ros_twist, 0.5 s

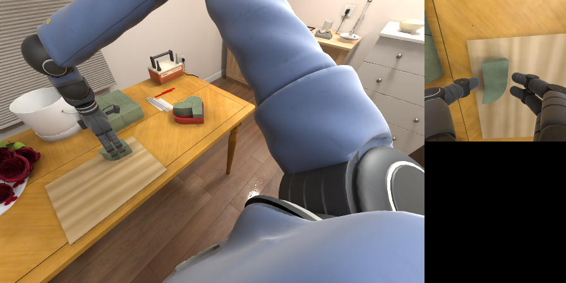R 705 8 831, 0 0 -100, -100 -5 0, 62, tips 0 -43 169, 15 42 170, -15 42 171. Camera 119 -51 1343, 53 -40 -75, -60 -80 0

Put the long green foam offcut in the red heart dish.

twist: {linear: {x: 0.001, y: 0.002, z: -0.019}, angular: {x: 0.01, y: 0.00, z: 0.00}}
gripper: {position: 0.063}
thumb: {thumb_x: 0.000, thumb_y: 0.000, thumb_z: 0.000}
index: {index_x: 0.000, index_y: 0.000, index_z: 0.000}
middle: {middle_x: 0.000, middle_y: 0.000, middle_z: 0.000}
